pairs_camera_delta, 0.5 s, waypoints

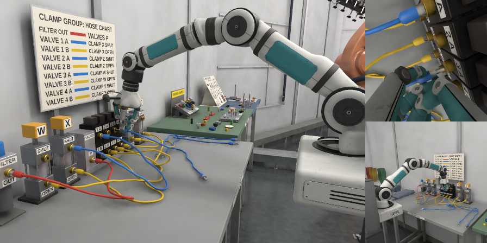R -226 24 1062, -20 95 25, 10 -23 97, 13, tips 0 -13 149, -20 6 93, 10 14 148, -9 9 144, 12 3 124. Base. Camera 393, 1 -98 -22

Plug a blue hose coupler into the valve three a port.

position x=-5 y=+0 z=+1 grip=-13 thumb thumb_x=+0 thumb_y=+9 thumb_z=-4 index index_x=+0 index_y=+0 index_z=+0 middle middle_x=-1 middle_y=-2 middle_z=-1 ring ring_x=+6 ring_y=-11 ring_z=-7 little little_x=+0 little_y=+0 little_z=+0 | base forward=+0 left=+0 turn_left=+0.0
